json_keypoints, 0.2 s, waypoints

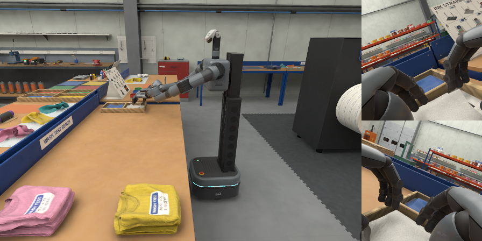R 689 -116 82, 34 37 -86, 91 11 40, 41, tips 17 18 124, 26 76 125, 6 76 124, -15 76 121. L 698 -31 82, 30 -40 -86, -90 18 -40, 42, tips 17 -17 123, 26 -76 124, 6 -76 124, -15 -76 121. Base. Camera 492 1858 606, -8 -93 -35, -100 8 1
{"right": {"points": [648.5, -160.8, 185.3, 661.0, -119.5, 69.2, 716.8, -112.6, 93.9], "thumb": [17.2, 17.8, 123.7], "index": [26.2, 75.8, 124.5], "middle": [5.6, 75.7, 124.5], "ring": [-15.2, 76.3, 120.8]}, "left": {"points": [661.6, 17.4, 185.4, 670.3, -25.1, 69.3, 725.9, -36.5, 94.1], "thumb": [16.8, -17.2, 123.1], "index": [26.2, -75.6, 124.4], "middle": [5.6, -75.6, 124.3], "ring": [-15.2, -76.1, 120.9]}, "base": [0.0, 0.0, 0.000]}

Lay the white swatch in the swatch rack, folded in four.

{"right": {"points": [644.8, -162.2, 196.1, 657.2, -120.7, 80.0, 713.0, -113.8, 104.7], "thumb": [17.2, 17.3, 123.7], "index": [26.5, 75.7, 124.5], "middle": [5.6, 75.9, 124.4], "ring": [-15.7, 76.4, 120.7]}, "left": {"points": [657.7, 19.1, 196.3, 666.3, -23.3, 80.1, 722.0, -34.7, 104.9], "thumb": [16.8, -17.1, 123.1], "index": [26.5, -75.7, 125.0], "middle": [5.6, -75.5, 124.3], "ring": [-15.7, -76.4, 120.8]}}
